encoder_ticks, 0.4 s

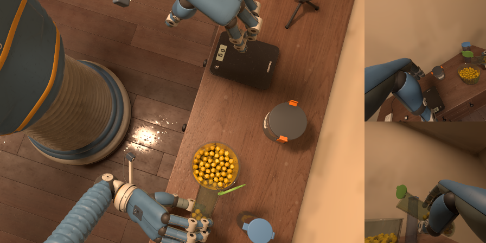R joints 81 31 40 98 -34 103 -10, 780 -252 132, 94 17 -30, 35 -44 83, 54, tips 26 32 198, 37 112 200, 8 112 200, -21 114 194. L joints 166 -8 4 118 10 -10 -2, 643 193 397, 0 0 -100, -100 0 0, 154, tips 26 17 196, 37 -167 198, 7 -168 200, -22 -169 194. Torso joints 319. Camera 700 -148 1159, -6 15 -99, 95 31 -1
2964,2400,2500,3168,1666,3216,1930,54,26,32,198,37,112,200,8,112,200,-21,114,194,3932,1956,2093,3389,2166,1932,2031,154,26,17,196,37,-167,198,7,-168,200,-22,-169,194,319

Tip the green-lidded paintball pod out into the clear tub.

2965,2400,2500,3169,1666,3217,1929,39,27,57,194,37,97,197,8,108,199,-22,111,193,3932,1956,2093,3389,2166,1932,2031,154,26,17,196,37,-167,198,7,-168,200,-22,-169,194,319
